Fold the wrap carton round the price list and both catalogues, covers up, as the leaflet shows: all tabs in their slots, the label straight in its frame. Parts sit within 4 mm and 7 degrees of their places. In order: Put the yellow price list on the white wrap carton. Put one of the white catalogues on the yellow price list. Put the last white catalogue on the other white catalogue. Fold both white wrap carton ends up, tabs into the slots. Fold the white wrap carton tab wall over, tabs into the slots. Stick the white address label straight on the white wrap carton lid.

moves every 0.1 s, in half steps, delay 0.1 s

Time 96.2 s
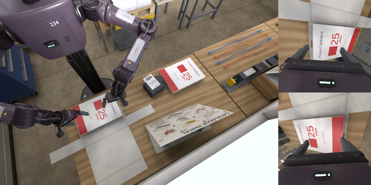C566 R415697295534593517417538458110e318623299 L462697319467593483417463458110e513621397

B499551499
B499554499
B499556500
B499559500
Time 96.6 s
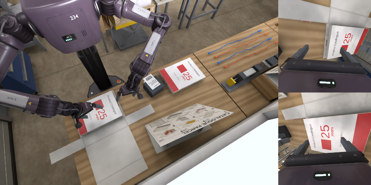C566 R436697307534593517417538458110e338623310 L483697330467593483417463458110e532621408

B499561499
B499563499
B499565499
B499566499
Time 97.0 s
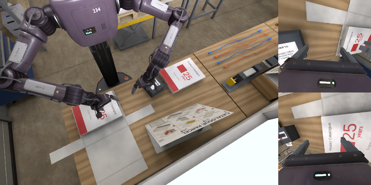C566 R460697319534593516417538459110e362623322 L507697343467593484417463458110e556621420

B499566500
B499566500
B499566499
B499566499
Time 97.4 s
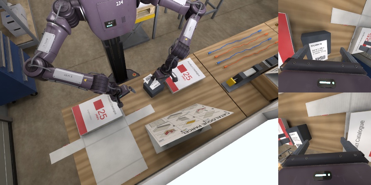C566 R486697333534593516417537459110e388623336 L534697357467593484417463458110e583621434

B499565499
B499564499
B499562500
B499560500
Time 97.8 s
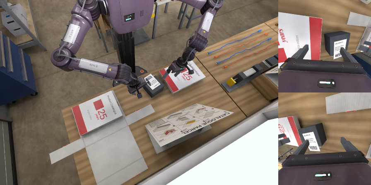C566 R512697346534593516417537459110e414623350 L559697370467593484417463458110e609621447

B499557499
B499554499
B500551499
B500548500
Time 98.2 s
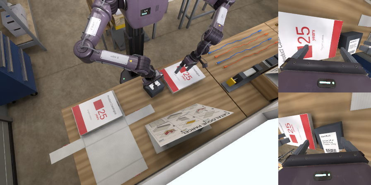C566 R534697358534593516417537459110e436623362 L582697382467593484417463458110e632621458

B499544500
B499540500
B500535499
B500531499
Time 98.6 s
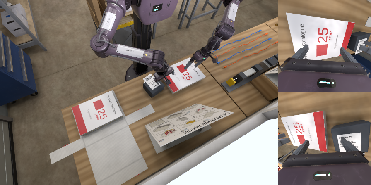C566 R551697367534593516417537459110e454623371 L599697390467593484417463459110e649621467

B499526500
B499521500
B500516500
B500511500
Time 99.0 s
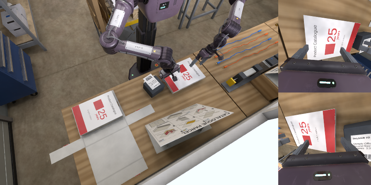C566 R561697372534593516417537459110e465623377 L608697395467593484417463459110e660621473

B500506500
hold
hold
hold
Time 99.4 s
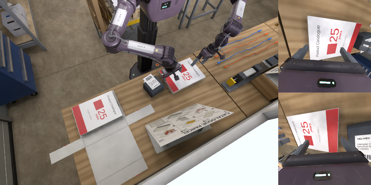C566 R563697373534593516417537459110e468623378 L610697396467593484417463459110e663621474

hold
hold
hold
R501504506 L499504506
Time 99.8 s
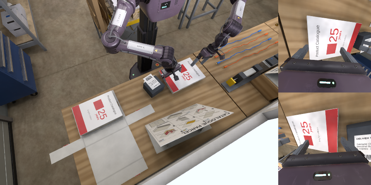C566 R562697373534593516417538459110e467623378 L610697396467593484417463459110e663621474

R502508510499500502500 L498510509501500498500
R505514511 L498516511
R507518511499500502500 L498520511501500498500
R504524509 L498524509
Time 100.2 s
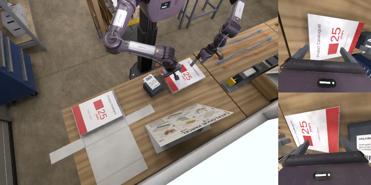C566 R563700374532593515416536459110e470625378 L610700398469594485416465458110e663623474

R501526506 L497526503500500498500
R500526502499500502500 L498526500
R500526502 L498526500501500498500
R501526504 L496526501
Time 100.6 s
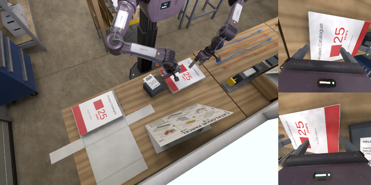C566 R564705375531594515416534459110e471627378 L610706398469594485416466458110e662624474

R500526502 L496526501
R500520502 L498520500
R499514504 L498512500
R499506502 L499506502
